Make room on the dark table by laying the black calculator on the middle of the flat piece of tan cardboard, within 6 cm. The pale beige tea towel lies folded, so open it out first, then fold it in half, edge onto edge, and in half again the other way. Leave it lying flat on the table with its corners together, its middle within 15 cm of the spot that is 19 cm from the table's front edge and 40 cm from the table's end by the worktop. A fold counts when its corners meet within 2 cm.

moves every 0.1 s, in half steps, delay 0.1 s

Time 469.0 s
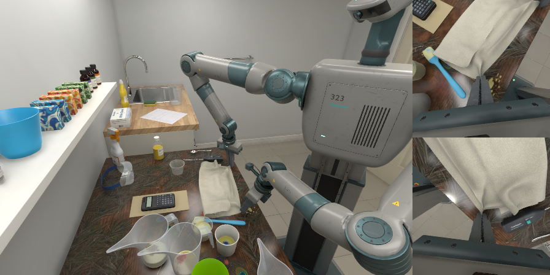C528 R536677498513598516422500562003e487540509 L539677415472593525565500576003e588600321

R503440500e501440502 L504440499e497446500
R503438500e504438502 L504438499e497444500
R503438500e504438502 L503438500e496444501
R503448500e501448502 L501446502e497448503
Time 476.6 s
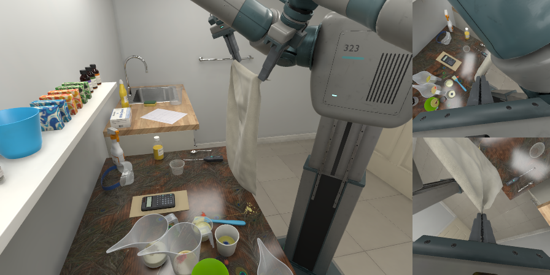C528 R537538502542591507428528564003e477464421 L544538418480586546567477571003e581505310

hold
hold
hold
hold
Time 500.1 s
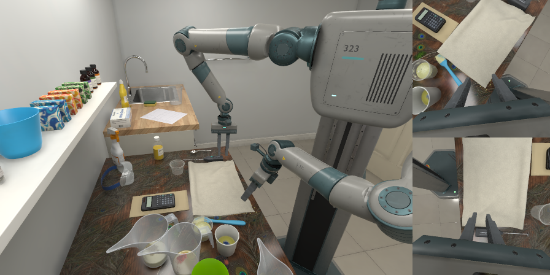C528 R521654491499599489400499500027e482514502 L543657418471593524563500578064e598583326

R449462415517492499505
R448466398510492499500
R450472388506492500505
R453478385501492502500
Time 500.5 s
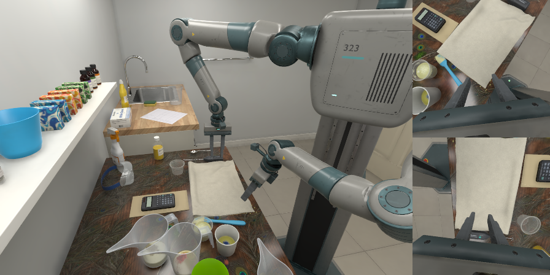C528 R512648477500600499400500495038e479506498 L543657418471593524563500578064e598583326

R455482384500494500505
R455484381499494498500
R455486378500494500504
R455486378498492501500
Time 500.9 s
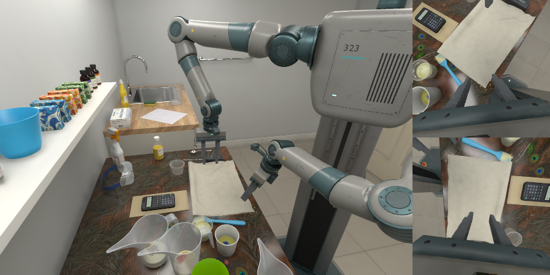C528 R505645459500600500400500491048e478507496 L543657418471593524563500578064e598583326

R455486378498492501505
R455486381
R453486380498494501505
R455484378498494501500
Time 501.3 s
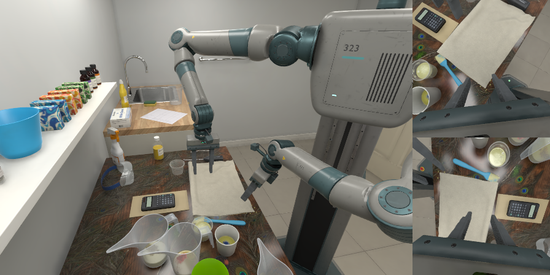C528 R495643435500600500401500486057e478520497 L543657418471593524563500578064e598583326

R455484381500492500500
R469488411
R484494450
hold
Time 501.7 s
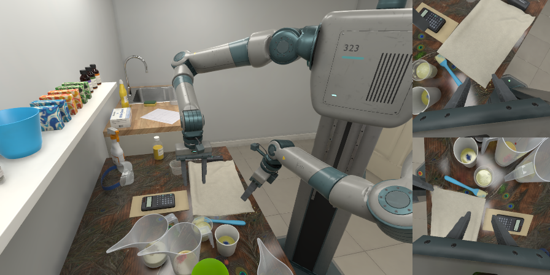C528 R487640415500600500402500482062e479541493 L543657418471593524563500578064e598583326

hold
hold
hold
hold
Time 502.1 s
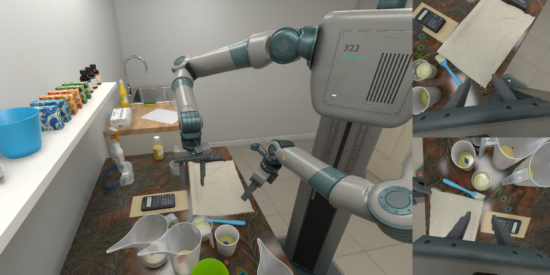C528 R487640413500600500402500482062e479544492 L543656418471593524563500578064e598583326

hold
R503502500 L502496499
R503510500e500512500 L503496500e493506501
R503518500e500520500 Le490512498
R503528500e498530501 Le487518498
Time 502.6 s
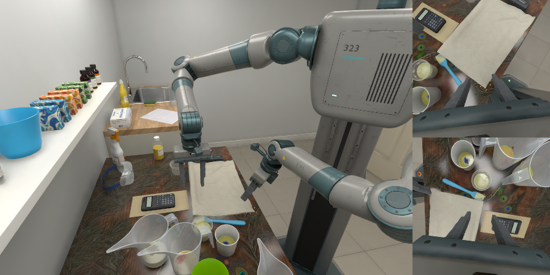C528 R487641413500600500402500482062e479544492 L543656418471593524563500578064e598583326

R503532500e500534500 Le486518496
R503540500e501542502 Le485522494
R503544500e501546502 Le483526496
R503546500e500550500 Le483528496
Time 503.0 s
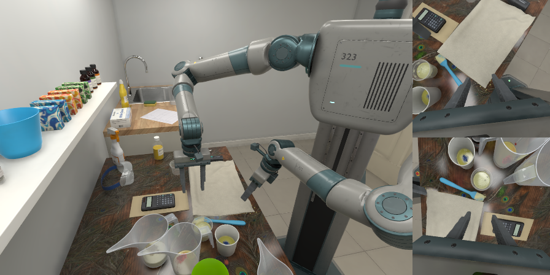C528 R487647413500600500402500482062e479550492 L543656418471593524563500578064e596587325

R503548500e500550500 Le483526496
R503548500e500550500 Le483526496
R503546500e500550500 Le482526497
R503542500e501546502 Le483524499
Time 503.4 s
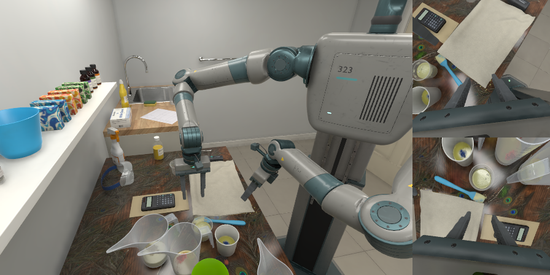C528 R487656413500600500402500482062e479559492 L543656418471593524563500578064e594592323

R501536502e501540502 Le483520499
R501530502e500534500 Le487518500
R503524500e499526498 L503500500
R503516500e500518500
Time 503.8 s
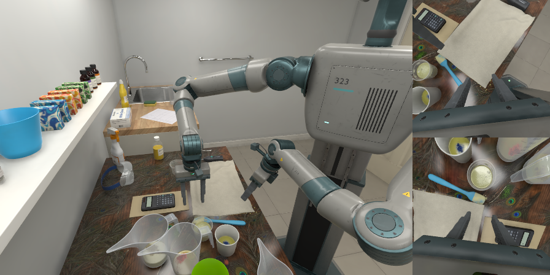C528 R486663413500600500402500482062e479566492 L543656418471593524563500578064e591596323

hold
hold
hold
R504516499498504501488 L506542500498498501503
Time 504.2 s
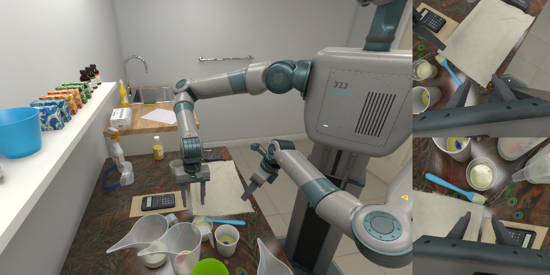C528 R486665413500600500402500482062e479568492 L543656418471593524563500578064e591597322

R503532497498506501482 L509580498498496501504
R503546497500508500500 L510602497
R500546497500506500500 L507590496500496500500
R500544497 L506568498
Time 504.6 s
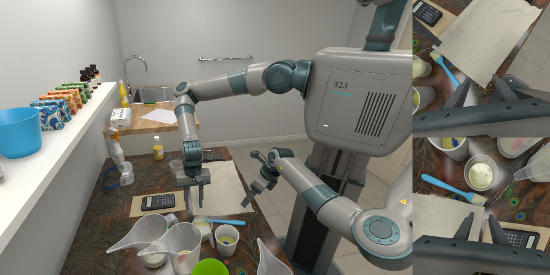C528 R487670413500600500401500485044e480572492 L544667418470593523562501579068e594602324

R502540499 L504550499
R503526500 L503526500
R504512502500500500493 L503510500500500500489
R504502502
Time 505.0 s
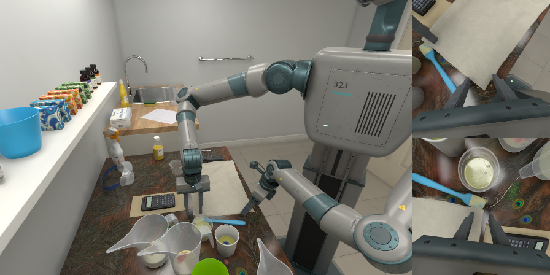C528 R487676412500600500401500486044e482577491 L544677418470593522561500579068e598607325

R507502502501500502487 L503504500500500500478
R510502502
R513502502500500503493 L502504499498500501466
R515502503
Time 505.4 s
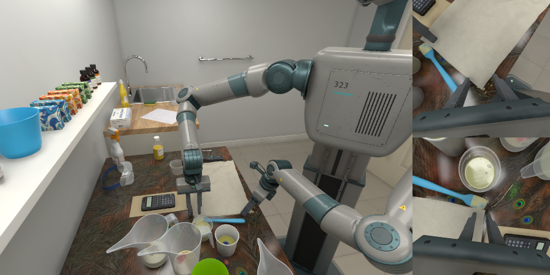C528 R487677412500600500401500486029e482578491 L544677418470593523561500579068e598607325

R514502504500500500492 L502504499497500500462
R513502502
R510502502500500500494 L496504495500500500490
R513502502 L496504495498498501490
